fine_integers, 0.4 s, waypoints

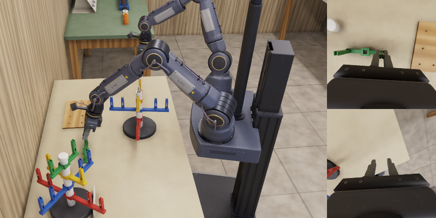R 455 -306 152, 0 0 -100, -16 -99 0, 33. L 631 218 52, 34 9 -94, 26 -97 0, 12. Base. Camera 164 1361 1071, 9 -81 -59, -99 -13 3
45459,-30607,15195,-31284,2471,-3,3266,63112,21826,5196,-30210,-3980,-5445,1167,0,0,0

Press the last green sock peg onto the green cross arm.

45455,-30615,15192,-31290,2472,-3,3266,63010,21761,4056,-30224,-3986,-5424,0,0,-2,-3
